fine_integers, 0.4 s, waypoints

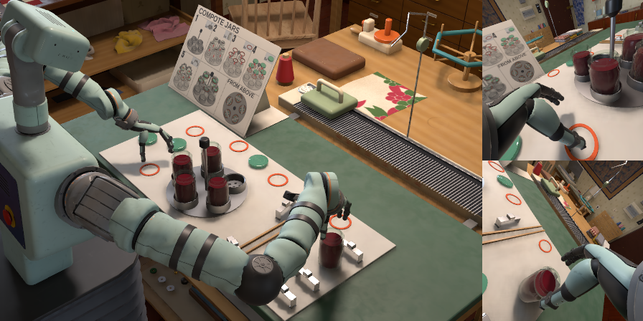R 553 -352 131, 0 0 -100, 97 26 0, 74, tips 13 -4 105, 18 82 105, 3 83 105. L 449 244 55, -7 -41 -91, -98 17 0, 74, tips 13 4 105, 18 -83 106, 3 -83 105. Base. Camera -345 -1130 1195, 50 63 -60, 77 -63 -1
55340,-35219,13119,-19108,-24924,-41,7377,1277,-372,10466,1788,8241,10539,304,8289,10542,44938,24404,5510,17873,-21321,3926,7392,1262,392,10462,1766,-8261,10558,311,-8258,10533,0,0,0

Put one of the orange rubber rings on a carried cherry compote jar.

55278,-35255,7101,-19099,-24910,-26,7402,1270,-373,10464,1782,8304,10533,308,8370,10538,44939,24407,5499,17870,-21318,3929,7512,1245,392,10459,1771,-8244,10562,316,-8276,10533,16,-19,4
